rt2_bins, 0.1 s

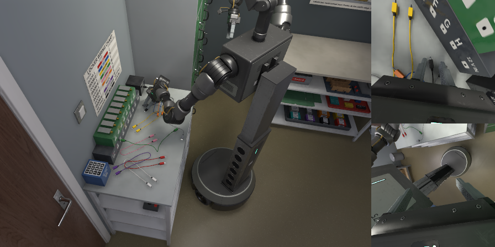R 317 -140 480, -34 44 -83, 59 -59 -55, 110. L 520 375 58, 20 52 -83, 98 -16 14, 32. Base. Camera -506 1050 1348, 44 -46 -77, -68 -73 5

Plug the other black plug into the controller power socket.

0 128 128 128 128 128 128 0 130 128 122 123 129 126 181 128 128 128
